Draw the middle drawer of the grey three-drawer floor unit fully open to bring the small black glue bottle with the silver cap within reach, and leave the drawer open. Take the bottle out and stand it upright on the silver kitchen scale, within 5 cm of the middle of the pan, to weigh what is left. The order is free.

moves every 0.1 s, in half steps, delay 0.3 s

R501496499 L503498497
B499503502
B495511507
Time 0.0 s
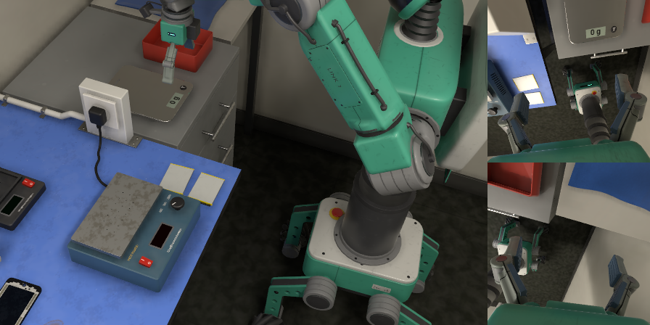C547 R507727633500600499528501596116e590663652 L472715522500600500528500596116e531630467

L500496494 B489521515
B483532522
B479541528
B475548533
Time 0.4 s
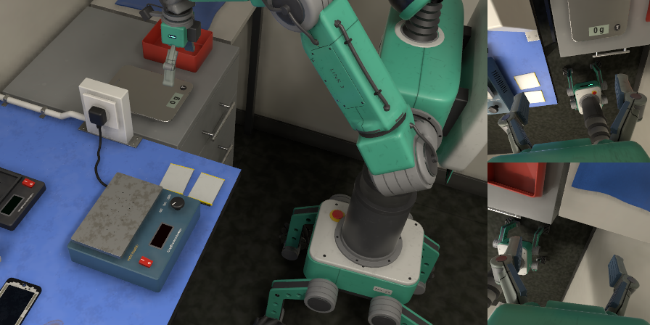C547 R506728630501600498527502596116e589663650 L473716518500600499527501596116e532630464

R501494492 B472553536
B470555538
B469555540
B469554540
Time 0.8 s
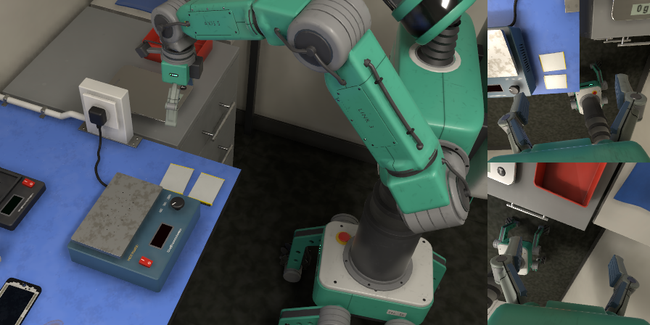C547 R499727597501600499518501598116e581662628 L476715483500600500518500598116e539630438

B471552537
B475547533
B479541529
B483533523
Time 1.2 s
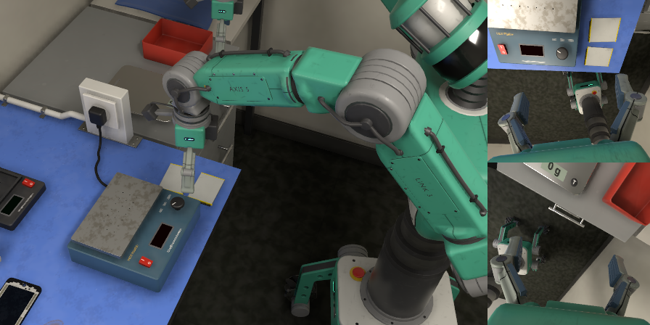C547 R496727561501600499507501600116e573663598 L485715445500600500507500600116e554630404

B488523516
B494512509
hold
hold
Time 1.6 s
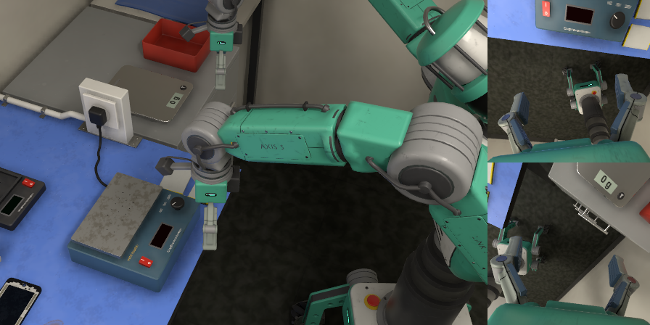C547 R496727531501600499498501600116e570663574 L495715414500600500498500600116e568631380

hold
hold
hold
hold
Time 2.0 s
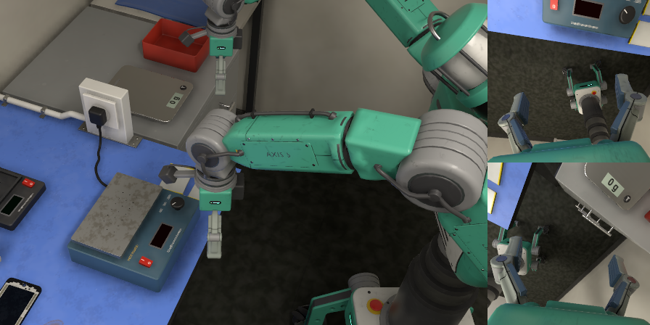C547 R496727527501600499497501600116e569663571 L497716410500600500497500600116e570631377

hold
hold
hold
hold
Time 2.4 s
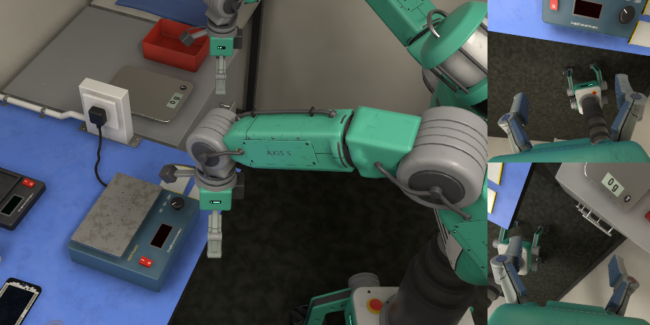C547 R496727526501600499497501600116e569663570 L497715410500600500497500600116e570630376

R512506503504496503496
R523518507507492506487
R535532513511486508500
R543544517513482509482
R548554522516480510500
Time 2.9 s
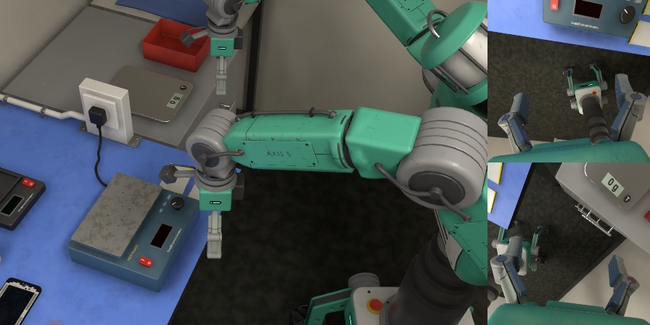C547 R497728527500600500496500600116e570663571 L497715410500600500497500600116e570630376

R549558524517478512489
R546562523518478514500
R542566524519478513489
R538566524518476511500
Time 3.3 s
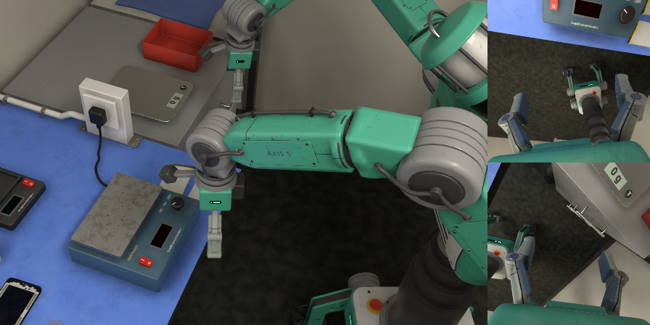C547 R505738531493599509483490598093e576666577 L497715410500600500497500600116e570630376

R534568521517476512490
R530568521518478514500
R525570521519478513489
R521570521519476513500e501540511
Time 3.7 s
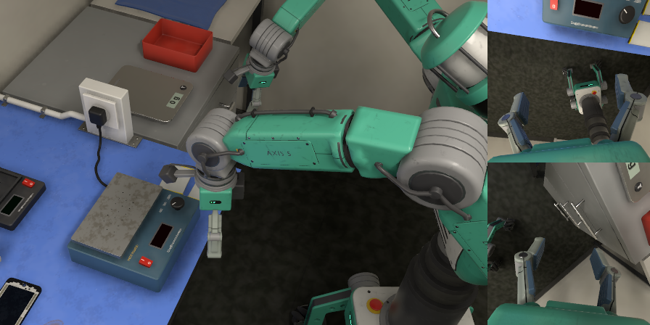C547 R514753537480596520468474591071e582672583 L497715410500600500497500600116e570631376

R516570521518476514495
R512572521518476514500
R507574519518476514500
R502578519518476514500e478542495
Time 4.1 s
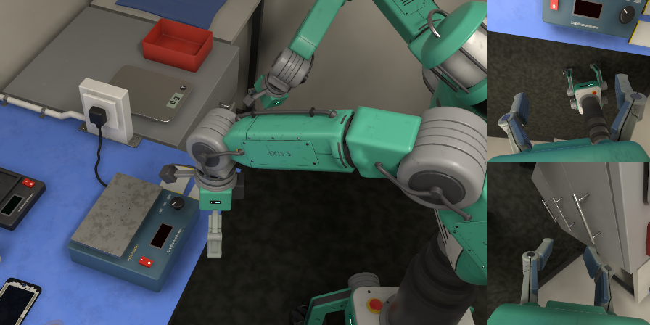C547 R519770542467590528456459580050e583680587 L497715410500600500497500600116e570630376

R500580520518478514500e472544491
R494582520518478514500e464548484
R490582520518476514500e462552480
R485584520519476513500e460558477 Le493506503
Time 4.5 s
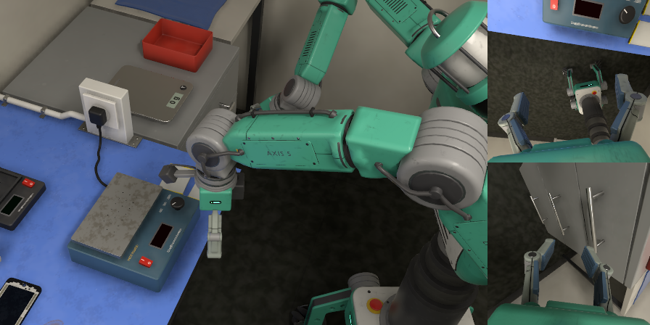C547 R521785546454583532449446567045e580688586 L497715410500600500497500600116e570631376

R483584521518476514500e460564470
R479584521518476514500e463568469
R475584523518478514500e466572465
R474576519515480513500e469570462
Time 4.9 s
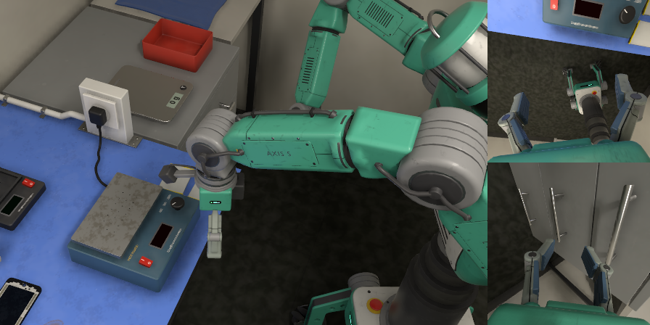C547 R519807552439572534444431546045e572699582 L497715410500600500497500600116e570631376

R474566515513482509500e473564462
R476550511511488508500e480552467
R484532508507492506500e490538478
R493514503504496503500
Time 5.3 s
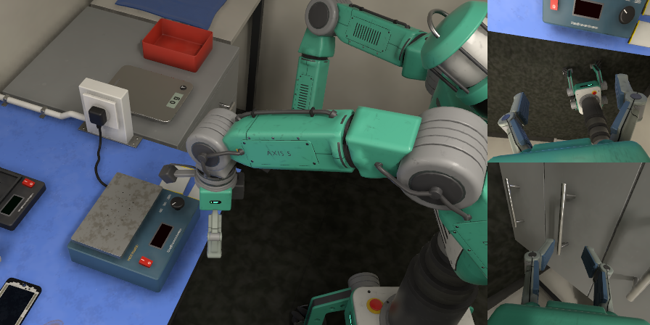C547 R514824556429563531445422530045e565714575 L497715410500600500497500600116e570630376

hold
hold
hold
R500496500
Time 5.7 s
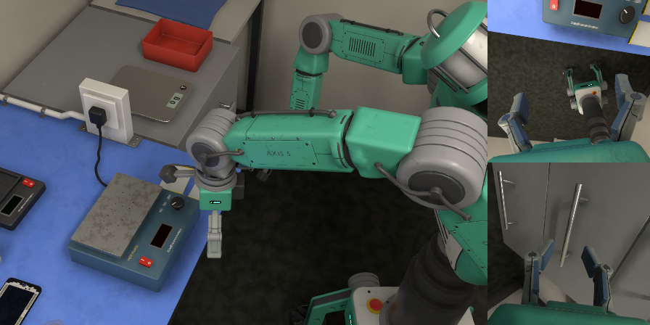C547 R510834558423557529446418520045e562722570 L497715410500600500497500600116e570631376

hold
R500494500
R499492498
hold
R502496499
hold
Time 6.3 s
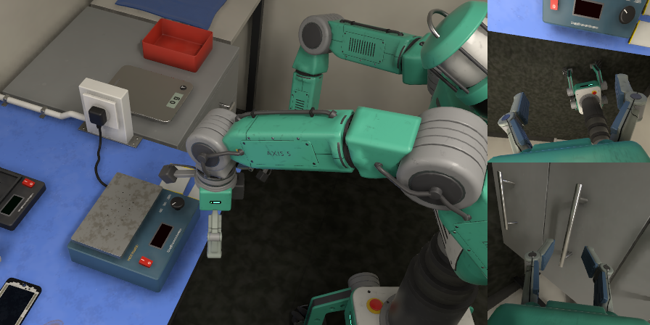C547 R510835558423557529447418520045e562722570 L497715410500600500497500600116e570631376

hold
R496500500501500502497
R490504502501500502495
R482510504
R476514505
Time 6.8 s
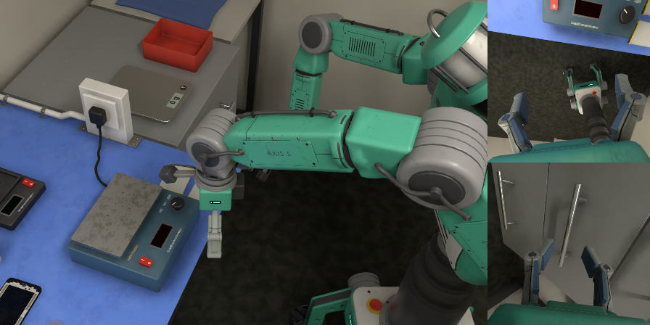C547 R510834558423557529446418520045e562722570 L497715410500600500497500600116e570631376

R470518507
R471520509502498499492
R470518507
R474516506
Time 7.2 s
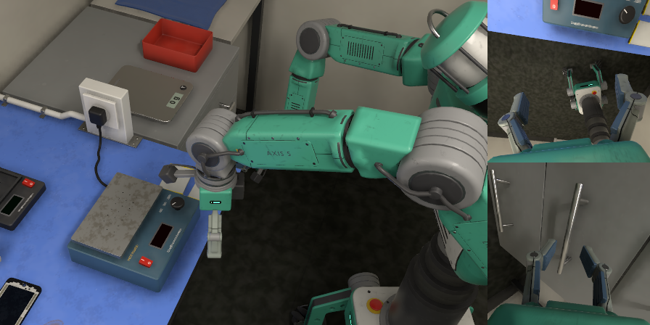C547 R505838560422556529447417519040e560725567 L497715410500600500497500600116e570631376

R480512505
R486506504
hold
R500498500
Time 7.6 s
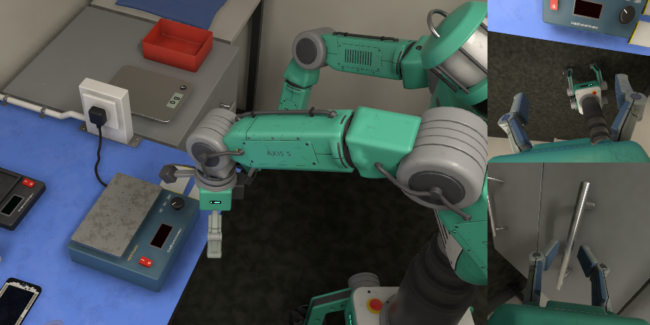C547 R498843561422556528447417518032e558729563 L497715410500600500497500600116e570630376

R503496501500500500468
R502496499
hold
hold
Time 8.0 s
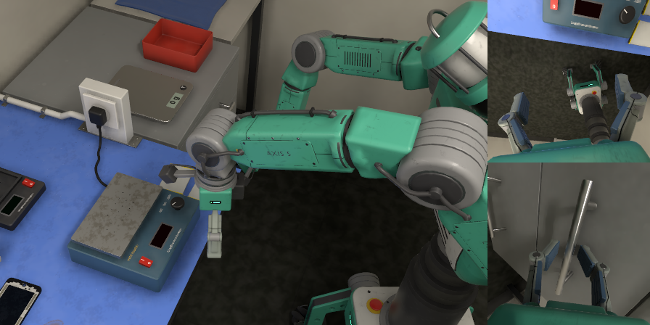C547 R497844562422556528447417518032e558730562 L497715410500600500497500600116e570630376

hold
hold
hold
hold
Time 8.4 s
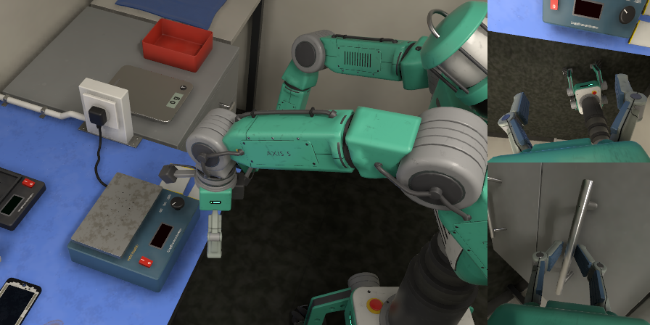C547 R497844562422556528447417518009e558730562 L497715410500600500497500600116e570630376

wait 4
R501494497
hold
hold
R505494497
R507494497
R514494493e507502506
R523494492
R530494488
R539494484
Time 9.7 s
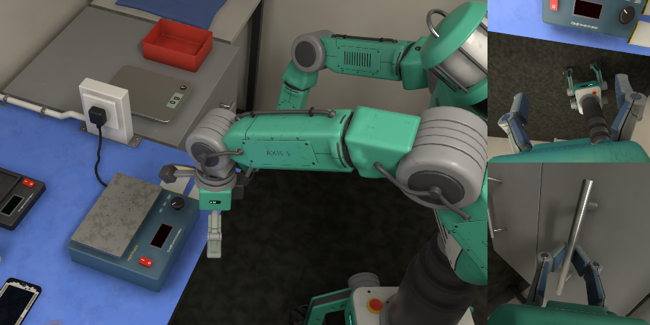C547 R497844562422556528447417519005e558730562 L497715410500600500497500600116e570630376

R547494482
R549494482
R545494483
R543492484
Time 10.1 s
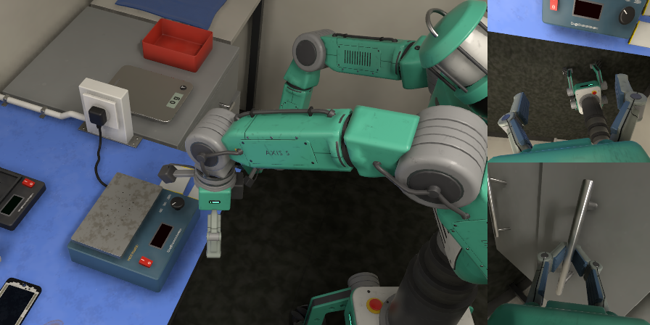C547 R501844561422556528447417519005e559730563 L497715410500600500497500600116e570630376

R543492484e511504510
R545492483
R545492483
R545492483
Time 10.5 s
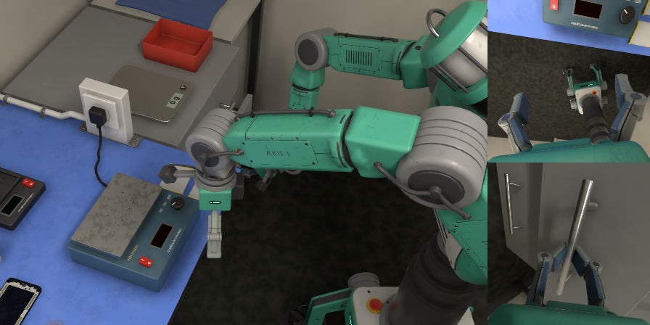C547 R511844557422556528447417519005e560730565 L497715410500600500497500600116e570630376

R545492483
R545492483
R545492483e511512506
R545492483
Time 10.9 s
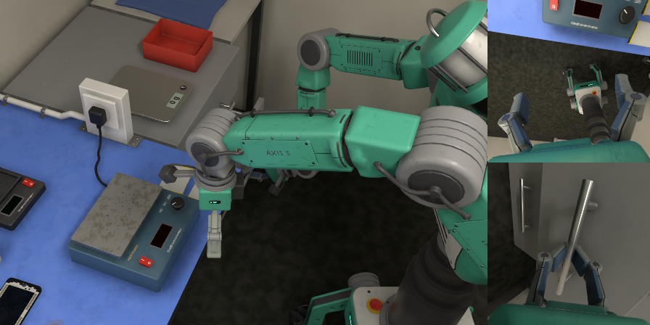C547 R519844554422556528447417519005e562732566 L497715410500600500497500600116e570630376

R547492482
R547492482
R547492482
R547494482
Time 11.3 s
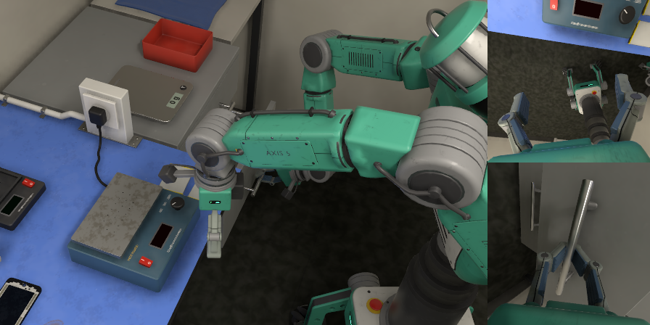C547 R530844550422556528447417519005e564734567 L497715410500600500497500600116e570630376

R547494482
R545494483e512514503
R540494486
R538494487
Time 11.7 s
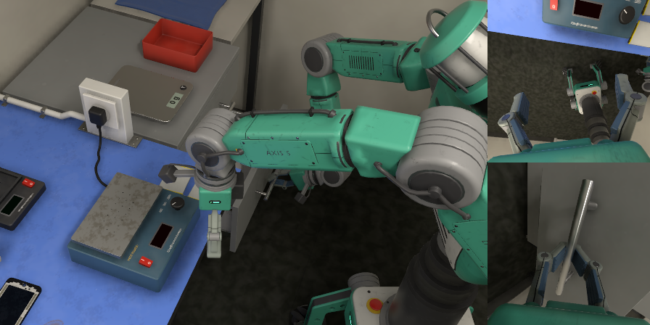C547 R538844547422556528447417519005e565737566 L497715410500600500497500600116e570630376

R534494488
R531494490
R523494492
R517494494
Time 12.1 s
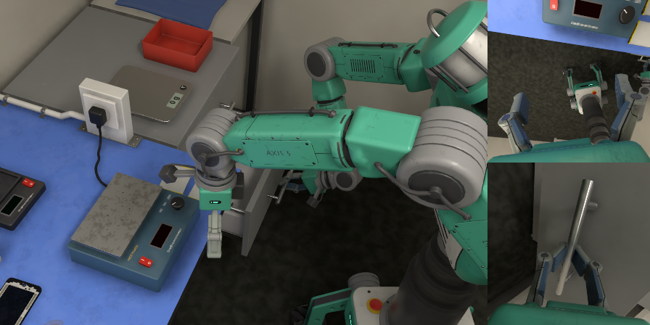C547 R547844544422556528447417519005e567740566 L497715410500600500497500600116e570630376

R514494496
R512494497
hold
R505494497
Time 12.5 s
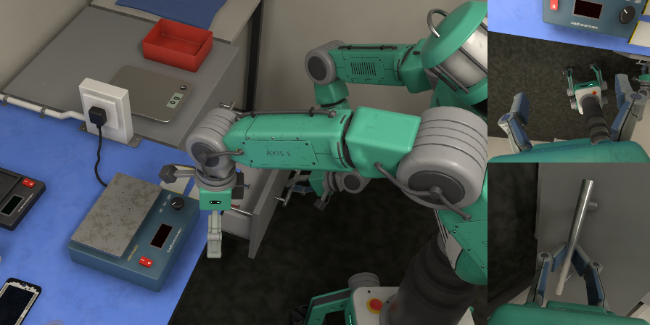C547 R552844542422556528447417519005e568742565 L497715410500600500497500600116e570630376

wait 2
R508492498
R514492496
R519492493
R523492492
